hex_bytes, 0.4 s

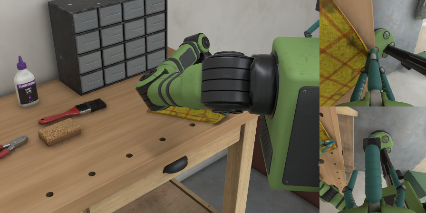R 430 412 957, 0 100 0, 100 0 -9, 102. L 199 662 1091, 41 89 -19, 81 -45 -38, 5. Camera 686, 0 51 86, 100 1 0

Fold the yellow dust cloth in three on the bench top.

80080080080080080000183473E73676D875709FFF
